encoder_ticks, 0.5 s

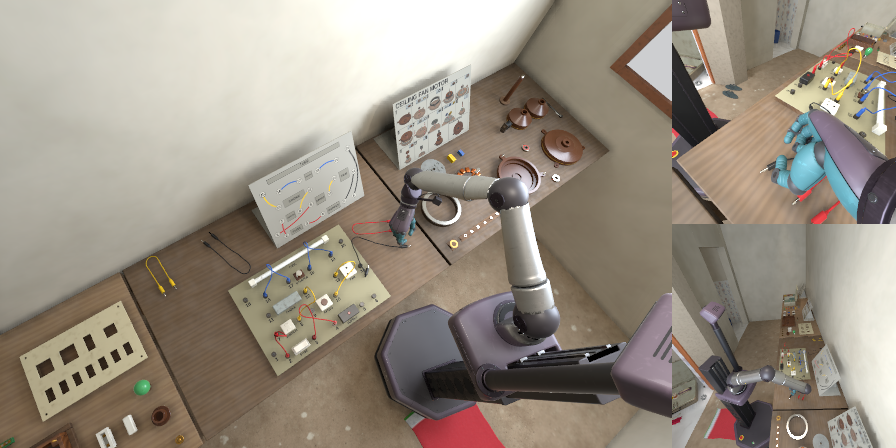R joints -3 63 15 74 14 80 -107, 455 151 82, -37 -24 -90, -55 84 0, 10, tips 18 29 106, 17 65 108, 6 44 74, -10 40 66, -21 39 60. Torso joints 732. Base. Camera 106 670 1323, 35 -21 -91, -31 -95 9
2019,2763,2220,2887,2204,2955,828,10,18,29,106,17,65,108,6,44,74,-10,40,66,-21,39,60,732,0,0,2048

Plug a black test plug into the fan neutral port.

1940,2809,2212,2834,2080,3028,697,11,18,28,107,17,65,108,6,44,75,-10,40,66,-21,39,60,731,0,0,2048
